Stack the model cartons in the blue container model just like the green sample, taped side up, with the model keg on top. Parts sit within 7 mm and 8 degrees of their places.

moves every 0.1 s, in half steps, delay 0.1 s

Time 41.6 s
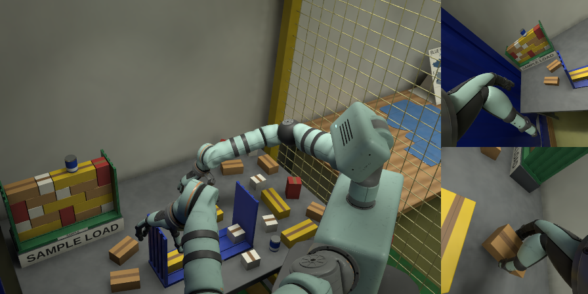C535 R490777575522597514402521507046t513510605i517568605m503568605e573706579 L477694436500600500591500458081t513510603i518411604m503410605e512673356

R523422455499534496500
R529438446499536496500
R532450438497538495500e490456496
R535462433497538495500e483460491
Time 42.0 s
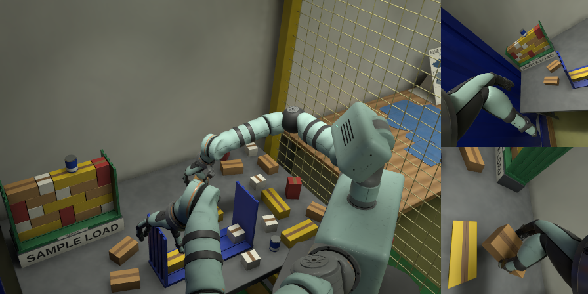C535 R495760565526596508407522531046t513510605i518568605m503568605e574695581 L477694436500600500591500458081t513510603i518411604m503410605e512673356

R538472427497538495500e478466486
R540480425497536495500
R540486425499536496500
R540496425499538494500
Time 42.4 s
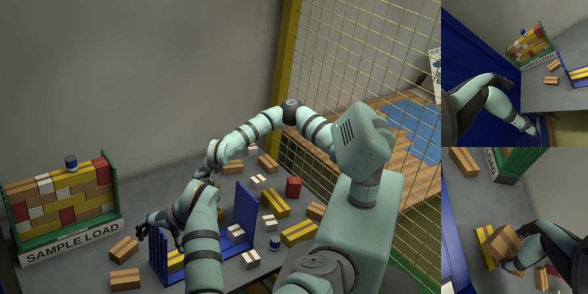C535 R503754550528596498420525555046t513510605i518568605m503568605e570687579 L477694436500600500591500458081t513510603i518411604m503410605e512673356

R540504425497538493500
R538522429497536495500
R534542437499534496500
R528552452498526498500
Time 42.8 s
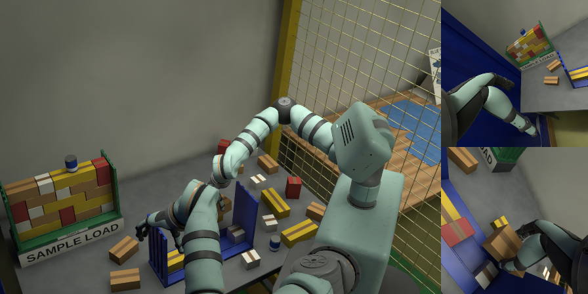C535 R512757533529595488440528575046t513510605i518568605m503568605e562684573 L477694435500600500591500458081t513510603i518411604m503410605e512673356

R521556467498518498500
R515548480
R509534491500504500500
R505516497
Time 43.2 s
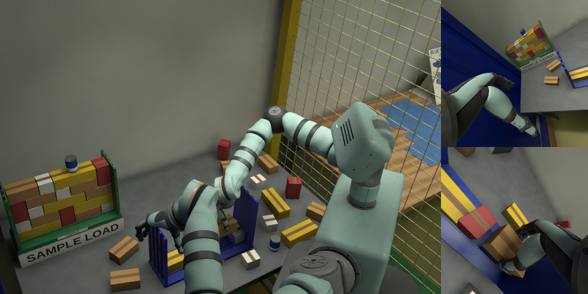C535 R516769525529594483452530582046t513510605i518568605m503568605e557689567 L477694435500600500591500458081t513510603i518411604m503410605e512673356

hold
R504498501
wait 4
R504496503
hold
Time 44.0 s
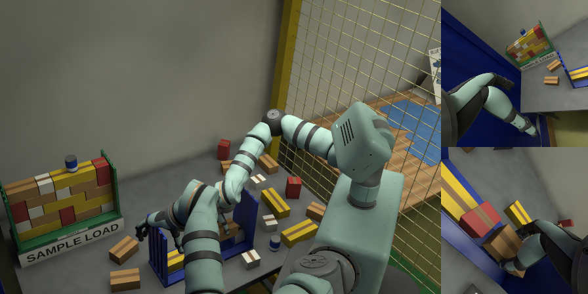C535 R517771525529594483452529583046t513510605i518568605m503568605e556691567 L477694435500600500591500458081t513510603i518411604m503410605e512673356

hold
hold
R492498499502496502500
R483500495501494504500
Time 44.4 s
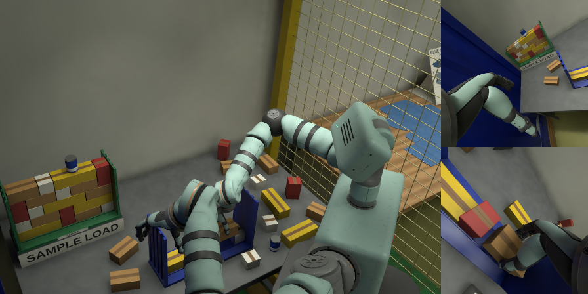C535 R516771525529594483452529583046t513510605i518568605m503568605e556691567 L477694435500600500591500458081t513510603i518411604m503410605e512673356

R488506496501496504500
R498512498
R502518500
R504526501
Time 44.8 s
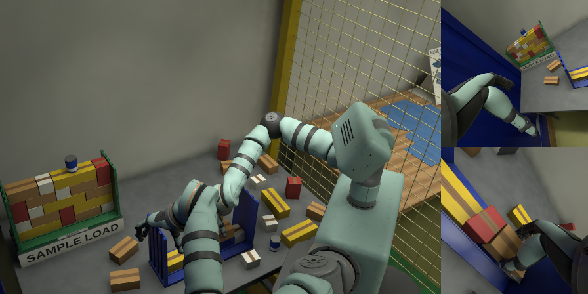C535 R514774524527595485449528582046t513510605i518568605m503568605e555693566 L477694435500600500591500458081t513510603i518411604m503410605e512673356

R504538501
R504544503
R501528504
R501508506502500502500
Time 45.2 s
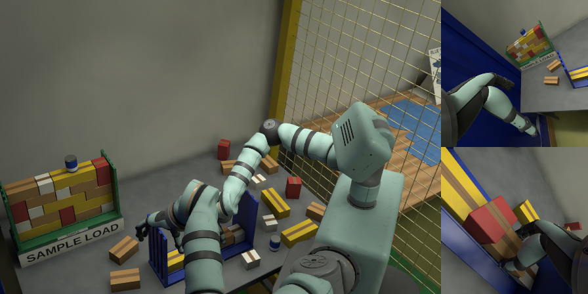C535 R514782524528595485449528582046t513510605i518568605m503568605e555699565 L477694435500600500591500458081t513510603i518411604m503410605e512673356

R502500500509500507500t502517498
R505500497515500510500t501513499i500492499m500495499
R505502497511500508500t500505500i500498500m500499500
R504500499t499500500i500501500m500501500
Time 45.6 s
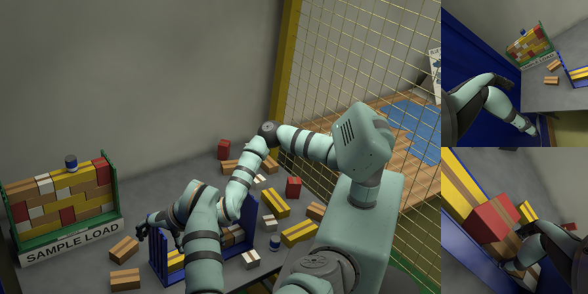C535 R514784524523597492448519583046t513509605i518568606m503568606e553700563 L477694435500600500591500458081t513510603i518411604m503410605e512673356

Rt500499500i500502500m500502500
R504498501t500498500i500502500m500502500
Rt500498500i500503500m500503500
Rt500495500i500505500m500506500
Rt500494500i500506500m500507500
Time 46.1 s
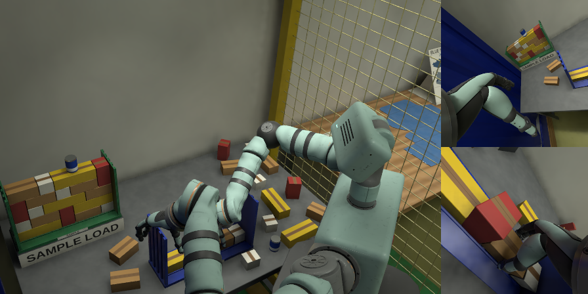C535 R514784524522597492448518583051t513507605i518571606m503571606e553700562 L477694436500600500591500458081t513510603i518411604m503410605e512673356

hold
Rt499498500
R502482500
R502454500
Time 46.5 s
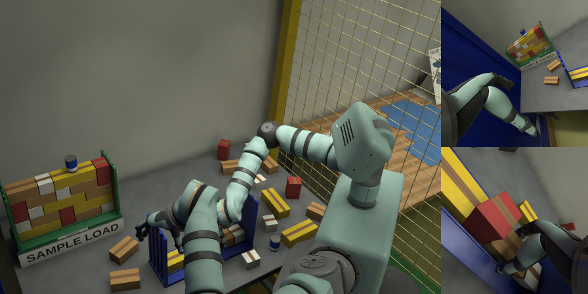C535 R514784524522597492448518583063t513501605i518576606m503577606e553700562 L477694435500600500591500458081t513510603i518411604m503410605e512673356

R505428509
R504412525502502498500
R506406541e529438531
R505408556502504500500
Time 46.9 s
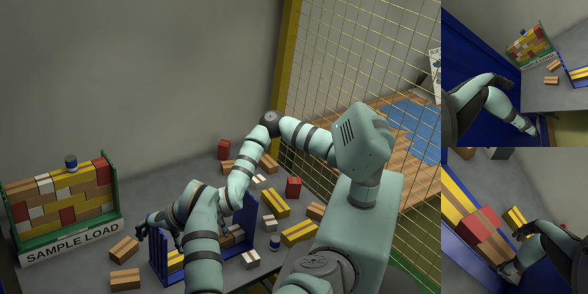C535 R514770527522597493448518584063t512501605i518577606m503578606e555689565 L477694435500600500591500458081t513510603i518411604m503410605e512673356

R506412562502506500500
R508414566502506500500
R508414566504506501500
R508414566504506501500
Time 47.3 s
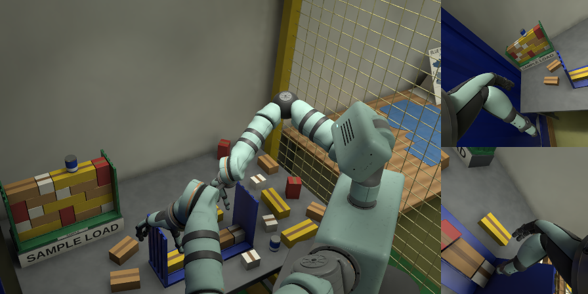C535 R515751540521598493451516586063t512501605i518577606m503578606e565676574 L477694436500600500591500458081t513510603i518411604m503410605e512673356

R508416566504506499500
R507416568504506499500
R505416568504506501500
R506416566504506501500
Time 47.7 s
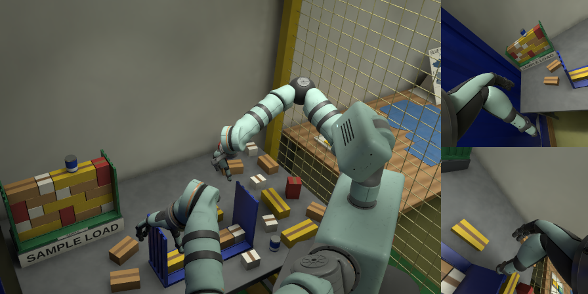C535 R516732555520598495455514588063t512501605i518577606m503578606e577666578 L477694436500600500591500458081t513510603i518411604m503410605e512673356

R508416566504506501500
R507416568504506501500e537484508
R508418566504506501500
R508418566504506501500
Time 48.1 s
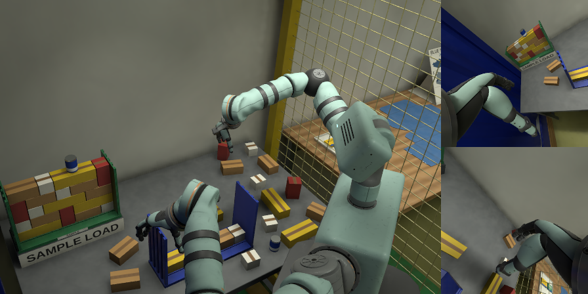C535 R517714570519598496459512590063t512501605i518577606m503578606e587660581 L477694436500600500591500458081t513510603i518411604m503410605e512673356

R507424560504504501500
R506434552
R506446541
R503460531
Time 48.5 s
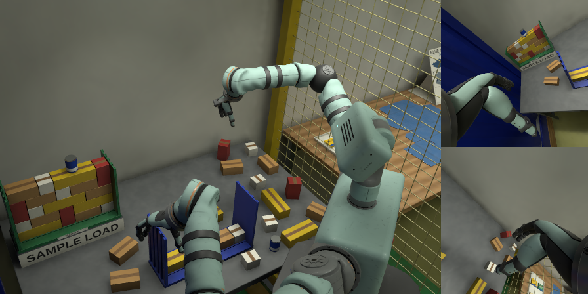C535 R517697583519598497462510592063t512501605i518577606m503578606e591657581 L477694436500600500591500458081t513510603i518411604m503410605e512673356

R503474519
R503488507502502500500
hold
hold
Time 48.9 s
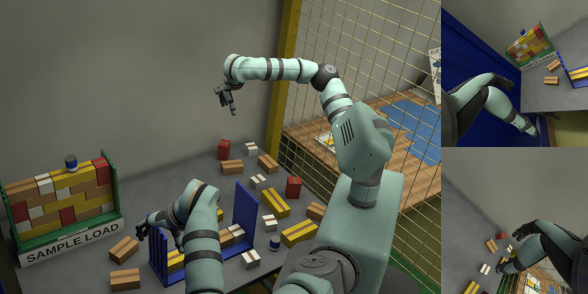C535 R518692588519598497462510592063t512501605i518577606m503578606e592656580 L477694436500600500591500458081t513510603i518411604m503410605e512673356

hold
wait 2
R503498496
hold
hold
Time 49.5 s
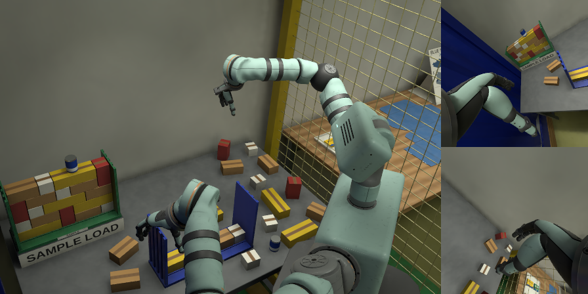C535 R518692588519598498462509592063t512501605i518577606m503578606e592655580 L477694436500600500591500458081t513510603i518411604m503410605e512673356

hold
R502500500 L502502500
R502512500e498514502 L502512500e498510502
R502528500e498526502 L502526500e500522500
R500540502e495538503 L500538500e500534500
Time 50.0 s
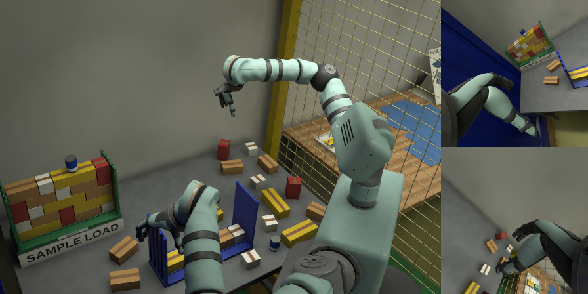C535 R517693588519598498462509592063t512501605i518577606m503578606e592656581 L477695436500600500591500458081t513510603i518411604m503410605e512673356

R500546502e495542505 L500546500e498538500
R500546500e497540506 L500546500500500498500e500534498
R502540498e497540506 L502540500e498534500
R504534499e495540505 L504534499500500500500e496536501
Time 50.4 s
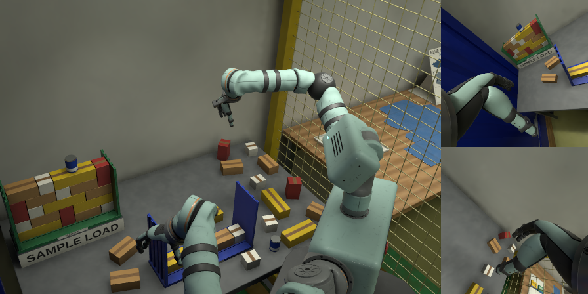C535 R517704588519598498462509592063t512501605i518577606m503578606e591665582 L476706436501600500591499458081t513510603i518411604m503410605e512681355

R504534499e495538505 L504534499e496536501
R502532500e495536505 L502532498e496536501
R502534500e495536505 L502532498e496534501
R502530498e495536505 L502530500e496532501
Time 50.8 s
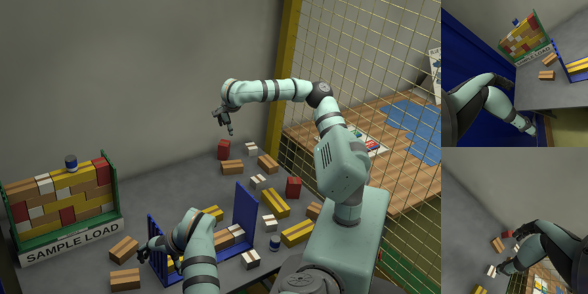C535 R517713588519598498462509592063t512501605i518577606m503578606e591674583 L477715436501600500591499458081t513510603i518411604m503410605e512689355

R502530498e495538505 L502532500e496534501
R504534499e495540505 L502534498e498536500
R504534499e497540506 L504534499e498538500
R504526499e497540506 L504526499e496540501
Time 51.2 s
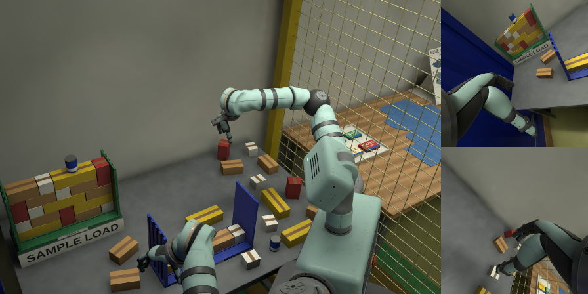C535 R517721588519598498462509592063t512501605i518577606m503578606e591682584 L477723436501600500591499458081t513510603i518411604m503410605e512696355

R504512499e497532504 L505514497e495534503
R506500499 L505502497500500502500e496518501
L506496499
R505496497
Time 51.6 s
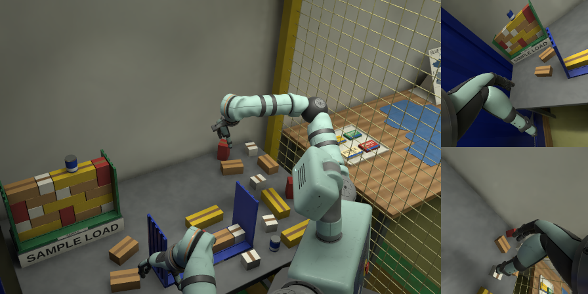C535 R517725588518598498462509592063t512501605i518577606m503578606e591688585 L477727436500600500591500458081t513510603i518411604m503410605e512702355

hold
hold
L512506524t500497501i500503501m500503500
L528514551502502500500t500492501i500509501m500509500
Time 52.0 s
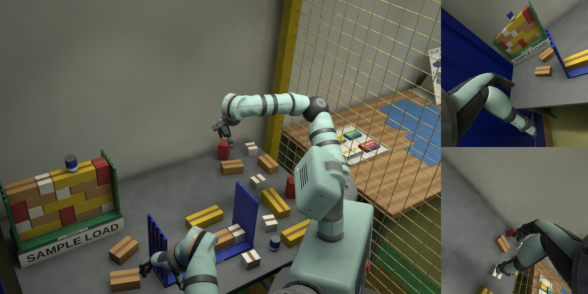C535 R518725587519598498462509592063t512501605i518577606m503578606e591688585 L477727436500600500591500458081t513510603i518411604m503410605e512702355

L537518573502508498500t500497501i500502501m500501500
L545522586503512496500t500491502i500505501m500504500
L546524592503514496500t500496500i500503500m500503500
L544522592505518497500t500496501i500503501m500502500
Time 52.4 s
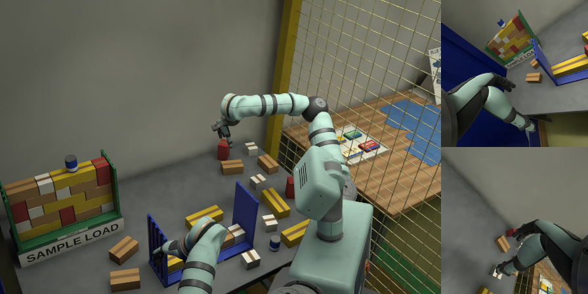C535 R517725588519598498462509592063t512501605i518577606m503578606e591688585 L484731451501600501589499454078t513505605i518415606m503415605e496707368

L542522592507520497500t500493501i500503500m500502500
L542524592507520497500t500502499i500493498m500502500
L540526593505520497500t500500499i500497498m500503500e459532603
L538526593507520495500i500499499e470542602
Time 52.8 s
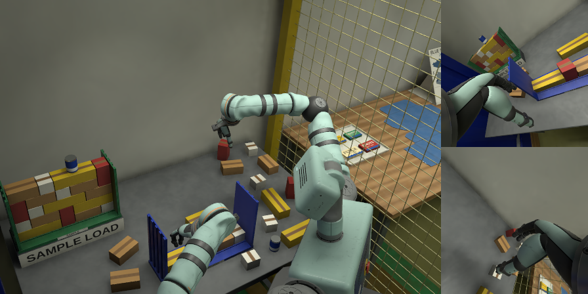C535 R518725588519598498462509592063t512501605i518577606m503578606e591688585 L493737472504600503581499442066t513498606i518421607m504418605e483710389

L536526595507520495500t500501499i500503499e478544598
L534526592507520495500t500496500i500502500m500503500e489548597
L532526592507520495500t500501500m500501500e495554592
L530526594507518497500t500501500e502558589
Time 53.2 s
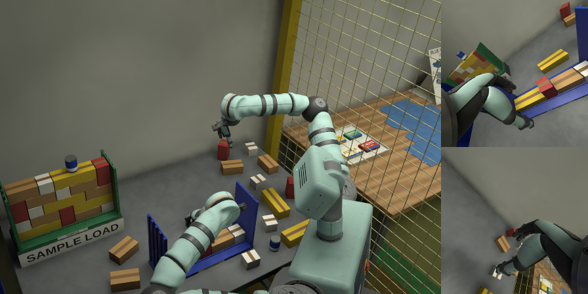C535 R518725588519598498462509592063t512501605i518577606m503578606e591688585 L501743494508600506571498430067t513500605i518421605m504421605e478718412

L525528595507518497500m500499500
L521532595507518495500
L516534594507516497500
L509534595506512499500
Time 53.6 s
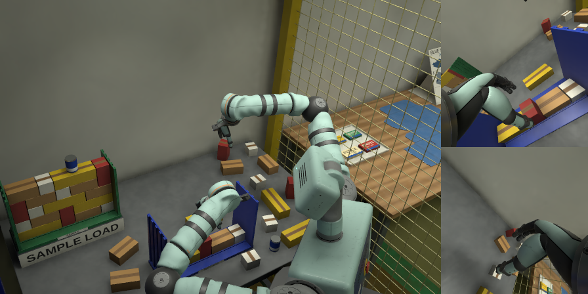C535 R518725588519598498462509592063t512501605i518577606m503578606e591688585 L507750515512599507561498420067t513501605i518420606m504421605e480728432

L499538593
L490542591504502499500
L480548586
L474552577
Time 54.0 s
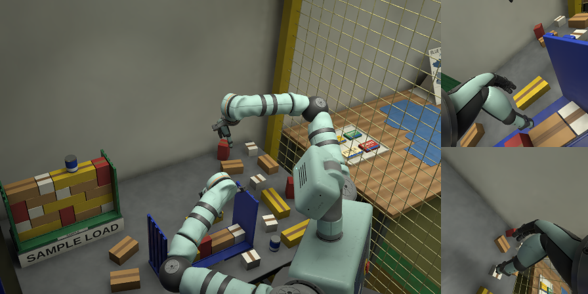C535 R518725588519598498462509592063t512501605i518577606m503578606e591688585 L507758537514599507556498417068t513501605i518420606m504421605e486736448

L474552561
L479552543
L486546524
L491536509
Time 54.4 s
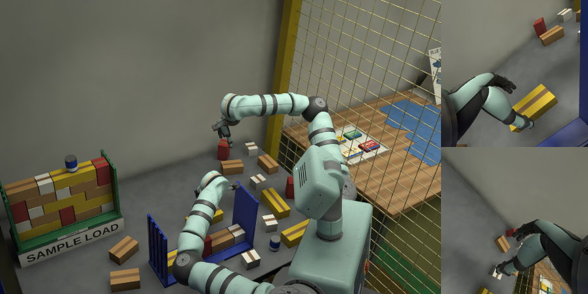C535 R518725588519598498462509592063t512501605i518577606m503578606e591688585 L503770552514599508555498417068t513501605i518420606m504421605e493743457

L494518501
hold
hold
hold
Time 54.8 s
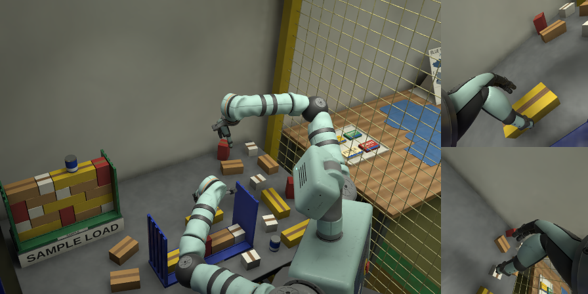C535 R518725588519598498462509592063t512501605i518577606m503578606e591688585 L502776553514599509556500417068t513501605i518420606m504421605e495745458

hold
hold
L501496494
L501494494
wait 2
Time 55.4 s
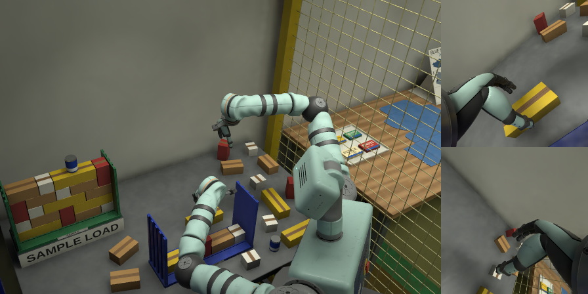C535 R518725588519598498462509592063t512501605i518577606m503578606e591688585 L501775553514599509556500417068t513501605i518420606m504421605e494746457

hold
L503506496500500502500
L503518496
L502528498
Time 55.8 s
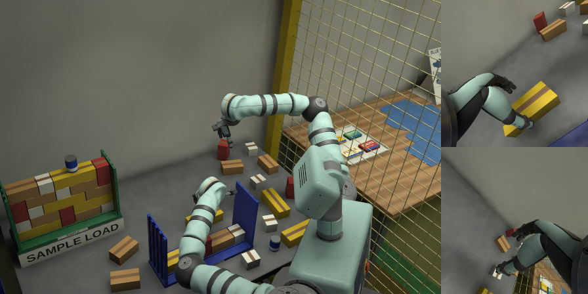C535 R518725588519598498462509592063t512501605i518577606m503578606e591688585 L502777553513599509556500417068t513501605i518420606m504421605e494746457

L500536498t500498500i500502500m500503500
L501534496t500492500i500507500m500508500
L501526496t500489500i500511500m500512500
L501518496t500489500i500511500m500512500
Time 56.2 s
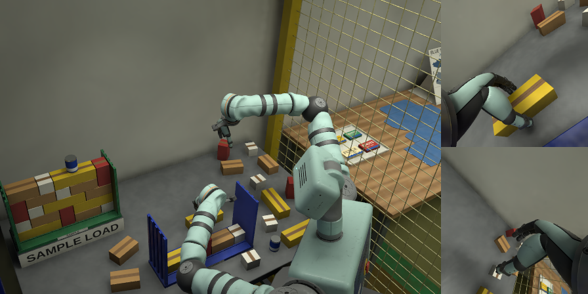C535 R518725588519598498462509592063t512501605i518577606m503578606e591688585 L502785553513599508556500417059t513497605i518424606m504426605e496750457

L501510496t500489500i500511500m500512500
Lt500499500i500511500m500498500
Lt500497500i500501500m500501500
Lt500490499i500504499m500503499
Lt501482498i500507499m500506499
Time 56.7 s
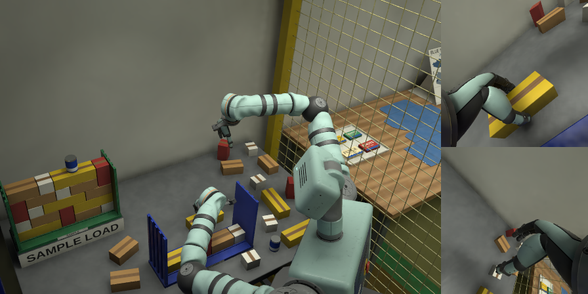C535 R518725588519598498462509592063t512501605i518577606m503578606e591688585 L501787553513599509556500417047t513492605i518432606m504432606e496752456

L501494496i500509499
L501470492t501482497i500511498m500508498
L503442482
L504422462
L505410446
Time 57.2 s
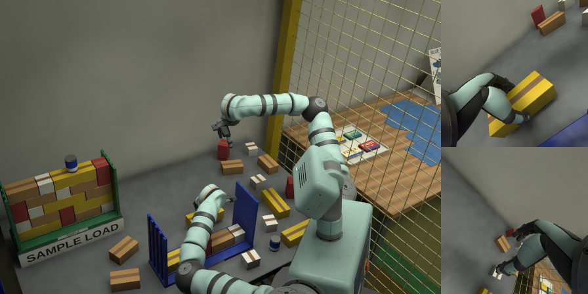C535 R517725588519598497462510592063t512501605i518577606m503578606e591688585 L502779550513599509556500417045t513490604i518433605m504433605e493748454

L506406436500502500500
L506408434500504500500
L511412433
L521420432498504498500
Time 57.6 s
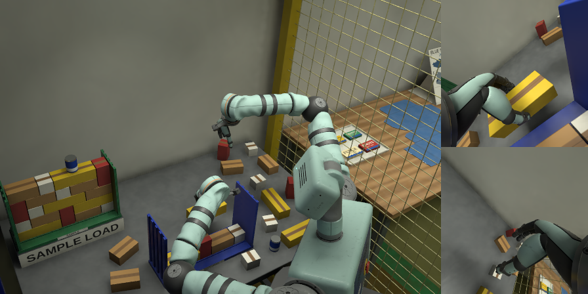C535 R518725588519598498462509592063t512501605i518577606m503578606e591688585 L503762539512599510555501416045t513490604i518433605m504433605e487741447

L536448441
L548480453
L551510470
L547534483e505522507
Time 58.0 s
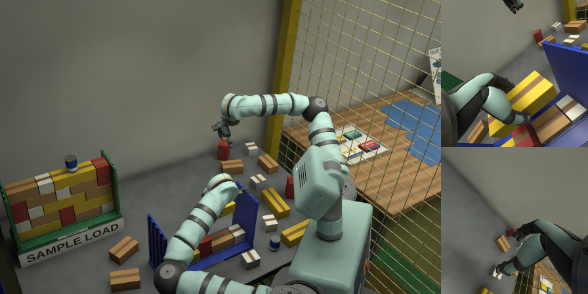C535 R518725588519598497462509592063t512501605i518577606m503578606e591688585 L510751526513599509553501416045t513490604i518433605m504433605e483732441

L532538493e507534507
L513532496
L505518497
hold
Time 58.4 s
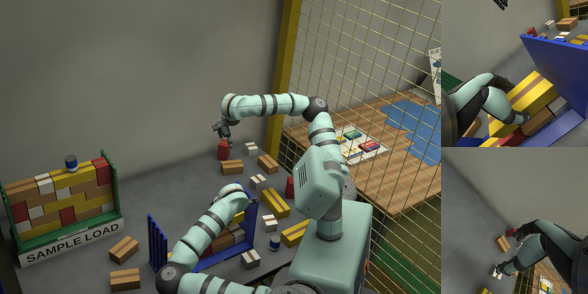C535 R518725588519598497462510592063t512501605i518577606m503578606e591688585 L517759525513599509554500416045t513490604i518433605m504433605e484738442

R503496496
hold
L502498498
L511504506500502500500
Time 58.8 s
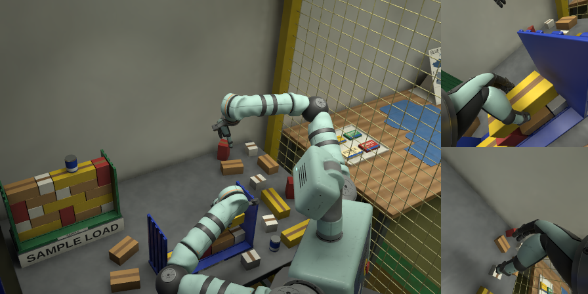C535 R518725588519598498462509592063t512501605i518577606m503578606e591688585 L517760525513599509553500415045t513490604i518433605m504433605e484738442

L520508513500504500500
L515510508
L506512501
L503518496
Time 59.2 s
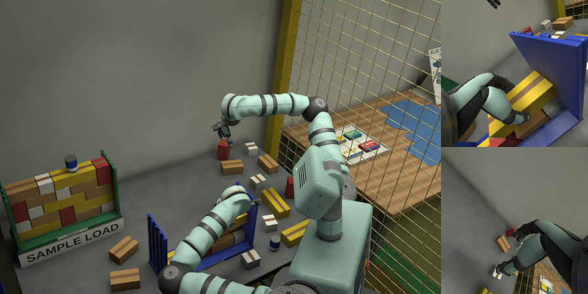C535 R518725588519598497462509592063t512501605i518577606m503578606e591688585 L520762527514599508552500414045t513490604i518433605m504433605e485740444

L501526496
L501536496
L501540496
L502528498
